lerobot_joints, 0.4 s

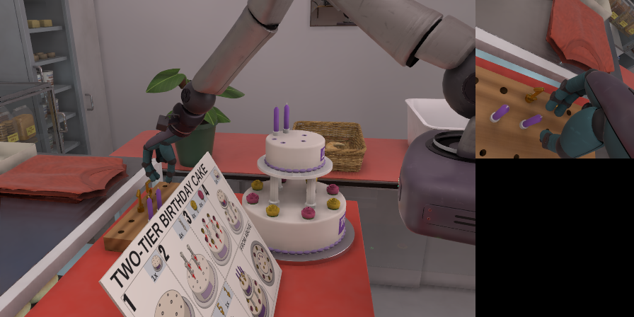R joints 7 60 1 76 20 8 -25, 721 -48 137, 0 0 -100, 100 -1 0, 25, tips 15 27 124, 23 67 125, 7 67 125, -10 41 66, -21 39 60. Torso joints 866. Base. Camera 107 727 539, 43 -83 -35, -89 -45 -2
{"j1.pos": 7.2, "j2.pos": 60.0, "j3.pos": 1.2, "j4.pos": 75.6, "j5.pos": 19.5, "j6.pos": 8.0, "j7.pos": -24.6, "grip.pos": 27, "thumb_x.pos": 14.7, "thumb_y.pos": 26.8, "thumb_z.pos": 124.0, "index_x.pos": 23.3, "index_y.pos": 67.2, "index_z.pos": 125.1, "middle_x.pos": 6.5, "middle_y.pos": 67.3, "middle_z.pos": 124.8, "ring_x.pos": -9.6, "ring_y.pos": 40.6, "ring_z.pos": 65.9, "little_x.pos": -21.5, "little_y.pos": 39.2, "little_z.pos": 59.6, "t1.pos": 865.6, "forward.pos": 0.0, "left.pos": 0.0, "turn_left.pos": 0.0}

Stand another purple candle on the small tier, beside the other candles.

{"j1.pos": 6.8, "j2.pos": 62.5, "j3.pos": 1.3, "j4.pos": 72.3, "j5.pos": 19.2, "j6.pos": 8.7, "j7.pos": -24.8, "grip.pos": 26, "thumb_x.pos": 14.7, "thumb_y.pos": 26.8, "thumb_z.pos": 124.0, "index_x.pos": 23.4, "index_y.pos": 67.2, "index_z.pos": 124.9, "middle_x.pos": 6.5, "middle_y.pos": 67.7, "middle_z.pos": 124.9, "ring_x.pos": -9.6, "ring_y.pos": 40.4, "ring_z.pos": 65.6, "little_x.pos": -21.4, "little_y.pos": 39.1, "little_z.pos": 59.4, "t1.pos": 865.7, "forward.pos": 0.0, "left.pos": 0.0, "turn_left.pos": 0.0}
